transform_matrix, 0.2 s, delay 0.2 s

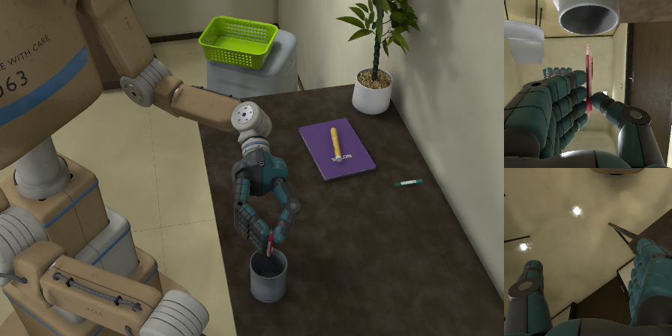R 661 -242 172, 0 0 -100, 0 100 0, 156, tips 0 -96 181, 43 93 184, 14 93 184, -14 93 184, -43 93 184. L 587 105 218, 64 -72 -26, 75 67 0, 7, tips 0 20 181, 43 -13 184, 14 -13 184, -14 -13 184, -43 -13 184. Camera 980 -506 1155, -40 57 -72, 82 57 -1
right matrix: -1.000 0.000 -0.003 0.661 0.000 1.000 -0.002 -0.242 0.003 -0.002 -1.000 0.172; gripper: 0.156; thumb: 0.000 -0.096 0.181; index: 0.043 0.093 0.184; middle: 0.014 0.093 0.184; ring: -0.014 0.093 0.184; little: -0.043 0.093 0.184
left matrix: -0.174 0.745 0.644 0.587 0.196 0.667 -0.719 0.105 -0.965 0.001 -0.262 0.218; gripper: 0.007; thumb: 0.000 0.020 0.181; index: 0.043 -0.013 0.184; middle: 0.014 -0.013 0.184; ring: -0.014 -0.013 0.184; little: -0.043 -0.013 0.184

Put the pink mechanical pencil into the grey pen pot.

right matrix: -1.000 0.000 -0.001 0.661 0.000 1.000 -0.002 -0.242 0.001 -0.002 -1.000 0.172
left matrix: -0.174 0.745 0.644 0.589 0.196 0.667 -0.719 0.106 -0.965 0.001 -0.262 0.203; gripper: 0.000; thumb: 0.000 0.016 0.180; index: 0.043 -0.012 0.183; middle: 0.014 -0.012 0.183; ring: -0.014 -0.011 0.183; little: -0.043 -0.011 0.183
